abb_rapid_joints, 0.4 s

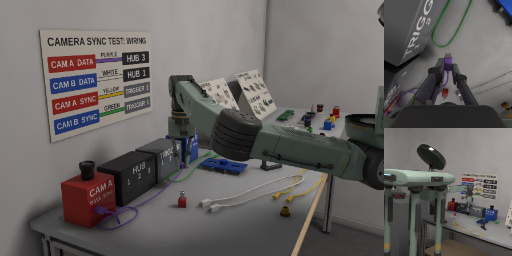R joints -46 104 81 92 -104 -98 9, 756 -17 942, 0 0 -100, -84 -54 0, 16. Torso joints 618. Base. Camera 251 922 1330, 43 -87 -25, -89 -45 0
MoveAbsJ [-45.8,104.0,81.2,91.8,-104.5,-98.0,9.0], vmax, fine, tool0;
g_MoveTo 16.2;
Set_torso [618.0];
Set_base [0.0,0.0,0.0];

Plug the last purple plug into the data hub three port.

MoveAbsJ [-50.1,106.1,83.4,89.8,-106.1,-95.9,-22.8], vmax, fine, tool0;
g_MoveTo 9.0;
